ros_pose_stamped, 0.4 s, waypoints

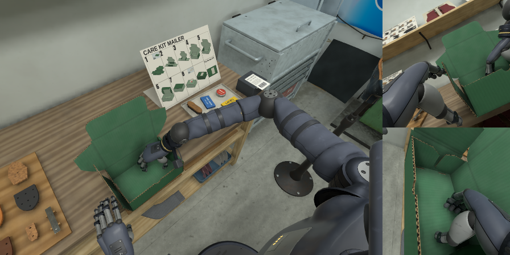R 569 -8 837, 1 1 -100, 60 80 1, 57, tips 15 11 124, 21 83 125, 4 83 125, -12 83 122, -27 85 109. L 476 185 911, 76 -31 -58, -60 3 -80, 96, tips 15 12 123, 21 -104 125, 4 -106 125, -12 -107 122, -28 -105 102. Base. Camera 205 178 1578, 44 -46 -78, -69 -72 4
right_pose: {position: {x: 0.5687, y: -0.0083, z: 0.8372}, orientation: {x: 0.314, y: 0.949, z: 0.004, w: 0.002}}
right_gripper: {position: 0.0569}
right_thumb: {thumb_x: 0.0148, thumb_y: 0.0107, thumb_z: 0.1242}
right_index: {index_x: 0.0208, index_y: 0.0825, index_z: 0.1254}
right_middle: {middle_x: 0.0040, middle_y: 0.0826, middle_z: 0.1251}
right_ring: {ring_x: -0.0124, ring_y: 0.0834, ring_z: 0.1216}
right_little: {little_x: -0.0275, little_y: 0.0854, little_z: 0.1089}
left_pose: {position: {x: 0.4760, y: 0.1854, z: 0.9113}, orientation: {x: -0.565, y: 0.685, z: -0.405, w: 0.218}}
left_gripper: {position: 0.0960}
left_thumb: {thumb_x: 0.0148, thumb_y: 0.0123, thumb_z: 0.1227}
left_index: {index_x: 0.0206, index_y: -0.1037, index_z: 0.1248}
left_middle: {middle_x: 0.0042, middle_y: -0.1062, middle_z: 0.1253}
left_ring: {ring_x: -0.0124, ring_y: -0.1072, ring_z: 0.1218}
left_little: {little_x: -0.0279, little_y: -0.1049, little_z: 0.1017}
base: {forward: 0.0000, left: 0.0000, turn_left: 0.000}

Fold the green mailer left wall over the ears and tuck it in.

right_pose: {position: {x: 0.5681, y: -0.0117, z: 0.8190}, orientation: {x: 0.319, y: 0.948, z: 0.010, w: 0.000}}
right_gripper: {position: 0.0539}
right_thumb: {thumb_x: 0.0170, thumb_y: 0.0131, thumb_z: 0.1244}
right_index: {index_x: 0.0209, index_y: 0.0815, index_z: 0.1246}
right_middle: {middle_x: 0.0040, middle_y: 0.0832, middle_z: 0.1252}
right_ring: {ring_x: -0.0123, ring_y: 0.0836, ring_z: 0.1216}
left_pose: {position: {x: 0.4922, y: 0.1415, z: 0.9153}, orientation: {x: -0.604, y: 0.653, z: -0.390, w: 0.239}}
left_thumb: {thumb_x: 0.0148, thumb_y: 0.0103, thumb_z: 0.1237}
left_index: {index_x: 0.0215, index_y: -0.1088, index_z: 0.1228}
left_middle: {middle_x: 0.0042, middle_y: -0.1052, middle_z: 0.1253}
left_ring: {ring_x: -0.0124, ring_y: -0.1049, ring_z: 0.1219}
left_little: {little_x: -0.0279, little_y: -0.1039, little_z: 0.1027}
